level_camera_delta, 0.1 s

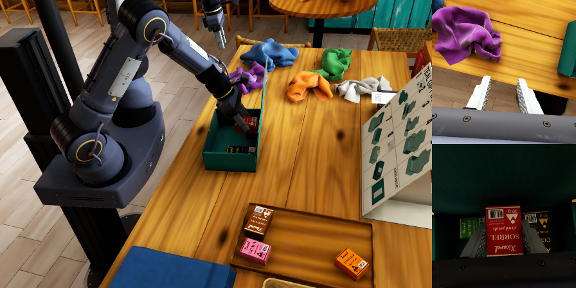R 40 700 970, 49 87 -9, -17 0 -98, 49. L -26 568 1318, 17 98 -2, -13 0 -99, 40. Base. Camera 808, -5 63 78, 100 9 0

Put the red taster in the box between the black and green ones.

R499536501500500500491 L500500500500500500500 B500500500
